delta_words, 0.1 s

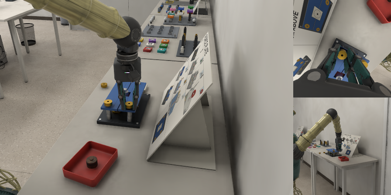R -55 448 753, 1 100 1, -100 1 -3, 23. Base. Camera 1358, 0 50 87, 100 -1 0

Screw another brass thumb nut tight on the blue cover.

R right 0 tipaway 0 open 19 B500500500
